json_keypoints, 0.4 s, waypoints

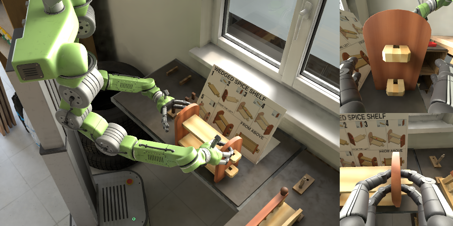R 579 -279 1017, 70 44 -56, 53 -85 -1, 11, tips 19 -14 145, 18 13 145, -18 14 145, -18 -14 145. L 452 -10 937, 52 -84 -15, -85 -52 0, 126, tips 18 87 139, 18 -86 139, -18 -87 139, -18 86 139. Base. Camera 245 -1096 2201, 9 67 -74, 98 -17 -3
{"right": {"points": [494.6, -332.1, 1084.2, 570.3, -265.8, 1017.0, 586.9, -292.4, 1016.7], "thumb": [18.7, -13.9, 145.2], "index": [18.4, 13.4, 145.2], "middle": [-18.4, 13.7, 145.2], "ring": [-18.4, -13.7, 145.3]}, "left": {"points": [389.9, 90.8, 954.6, 390.0, -48.6, 936.8, 514.3, 28.1, 936.3], "thumb": [18.1, 86.7, 138.9], "index": [18.4, -86.5, 139.2], "middle": [-18.4, -86.7, 138.7], "ring": [-18.4, 86.1, 138.9]}, "base": [0.0, 0.0, 0.000]}

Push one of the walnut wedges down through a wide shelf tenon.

{"right": {"points": [494.7, -332.0, 1083.0, 573.4, -270.1, 1016.1, 583.9, -287.1, 1015.8], "thumb": [18.9, 8.9, 132.5], "index": [19.4, -20.0, 125.4], "middle": [-17.4, -20.4, 125.2], "ring": [-17.4, 20.3, 126.2]}, "left": {"points": [393.2, 108.7, 1006.9, 382.8, -9.7, 932.1, 512.3, 40.0, 978.1], "thumb": [18.1, 70.8, 146.5], "index": [18.4, -68.8, 146.3], "middle": [-18.4, -67.5, 146.8], "ring": [-18.4, 70.7, 146.3]}, "base": [0.2, -0.2, 0.000]}
